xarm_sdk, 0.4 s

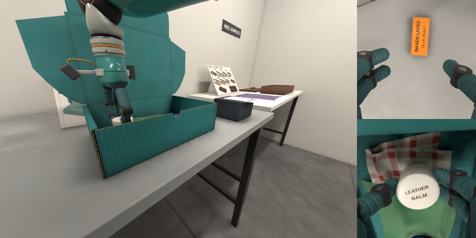R 468 141 47, 1 -1 -100, 77 64 0, 39, tips 0 -28 145, 12 27 146, -12 29 147. L 452 705 155, 32 10 -94, 29 -96 0, 64, tips 0 41 146, 12 -40 147, -12 -40 147. Base. Head 0 19. Camera 189 0 152, 95 0 -33, 0 -100 0
right.set_servo_cartesian([467.8, 141.2, 47.5, 179.8, 0.6, 130.1])
right.set_gripper_position(260)
right.move_thumb(0.0, -28.0, 144.9)
right.move_index(11.5, 26.7, 146.1)
right.move_middle(-11.5, 28.8, 146.8)
left.set_servo_cartesian([452.5, 704.6, 154.9, -180.0, -19.7, 16.7])
left.set_gripper_position(430)
left.move_thumb(0.0, 41.1, 145.6)
left.move_index(11.5, -39.9, 146.5)
left.move_middle(-11.5, -39.8, 146.7)
base.move(0.0, 0.0, 0.0)
head.move(0.0, 19.0)

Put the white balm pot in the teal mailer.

right.set_servo_cartesian([467.3, 141.6, 33.8, 179.6, 0.6, 130.1])
right.set_gripper_position(283)
right.move_thumb(0.0, -30.6, 145.2)
right.move_index(11.5, 29.0, 146.3)
right.move_middle(-11.5, 30.9, 146.9)
left.set_servo_cartesian([452.6, 704.5, 154.9, -180.0, -19.7, 16.7])
left.set_gripper_position(433)
left.move_thumb(0.0, 41.3, 145.6)
left.move_index(11.5, -40.4, 146.4)
left.move_middle(-11.5, -40.3, 146.6)
head.move(0.1, 19.0)
